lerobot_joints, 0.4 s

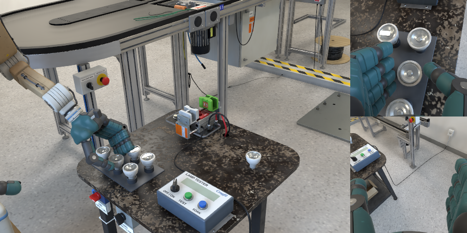R joints 19 -4 103 34 -72 59, 622 -12 1045, 60 63 -50, 69 -72 -8, 156, tips 0 -96 181, 43 93 184, 14 93 184, -14 93 184, -43 93 184. L joints -29 22 118 -2 -52 113, 349 448 822, 59 30 -75, 27 -95 -17, 54, tips 0 42 180, 43 -38 184, 14 -38 184, -14 -38 184, -43 -38 184. Torso joints 619. Camera 1232 -103 1527, -63 60 -49, 71 70 -6
{"right_j1.pos": 19.4, "right_j2.pos": -3.9, "right_j3.pos": 102.7, "right_j4.pos": 33.7, "right_j5.pos": -72.4, "right_j6.pos": 58.9, "right_grip.pos": 100, "right_thumb_x.pos": 0.0, "right_thumb_y.pos": -95.8, "right_thumb_z.pos": 180.6, "right_index_x.pos": 42.7, "right_index_y.pos": 92.9, "right_index_z.pos": 183.7, "right_middle_x.pos": 14.2, "right_middle_y.pos": 92.9, "right_middle_z.pos": 183.7, "right_ring_x.pos": -14.2, "right_ring_y.pos": 92.9, "right_ring_z.pos": 183.7, "right_little_x.pos": -42.7, "right_little_y.pos": 92.9, "right_little_z.pos": 183.7, "left_j1.pos": -29.3, "left_j2.pos": 22.0, "left_j3.pos": 117.8, "left_j4.pos": -2.2, "left_j5.pos": -52.2, "left_j6.pos": 112.5, "left_grip.pos": 34, "left_thumb_x.pos": 0.0, "left_thumb_y.pos": 41.7, "left_thumb_z.pos": 180.1, "left_index_x.pos": 42.7, "left_index_y.pos": -37.9, "left_index_z.pos": 183.5, "left_middle_x.pos": 14.2, "left_middle_y.pos": -37.9, "left_middle_z.pos": 183.5, "left_ring_x.pos": -14.2, "left_ring_y.pos": -37.9, "left_ring_z.pos": 183.5, "left_little_x.pos": -42.7, "left_little_y.pos": -37.9, "left_little_z.pos": 183.5, "t1.pos": 619.0}

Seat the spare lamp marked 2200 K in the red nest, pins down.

{"right_j1.pos": 19.4, "right_j2.pos": -3.9, "right_j3.pos": 102.7, "right_j4.pos": 33.7, "right_j5.pos": -72.4, "right_j6.pos": 58.9, "right_grip.pos": 100, "right_thumb_x.pos": 0.0, "right_thumb_y.pos": -95.8, "right_thumb_z.pos": 180.6, "right_index_x.pos": 42.7, "right_index_y.pos": 92.8, "right_index_z.pos": 183.7, "right_middle_x.pos": 14.2, "right_middle_y.pos": 92.8, "right_middle_z.pos": 183.7, "right_ring_x.pos": -14.2, "right_ring_y.pos": 92.8, "right_ring_z.pos": 183.7, "right_little_x.pos": -42.7, "right_little_y.pos": 92.8, "right_little_z.pos": 183.7, "left_j1.pos": -28.5, "left_j2.pos": 29.4, "left_j3.pos": 126.1, "left_j4.pos": 1.2, "left_j5.pos": -61.7, "left_j6.pos": 117.4, "left_grip.pos": 35, "left_thumb_x.pos": 0.0, "left_thumb_y.pos": 42.1, "left_thumb_z.pos": 180.1, "left_index_x.pos": 42.7, "left_index_y.pos": -38.2, "left_index_z.pos": 183.5, "left_middle_x.pos": 14.2, "left_middle_y.pos": -38.2, "left_middle_z.pos": 183.5, "left_ring_x.pos": -14.2, "left_ring_y.pos": -38.1, "left_ring_z.pos": 183.5, "left_little_x.pos": -42.7, "left_little_y.pos": -38.2, "left_little_z.pos": 183.5, "t1.pos": 619.0}
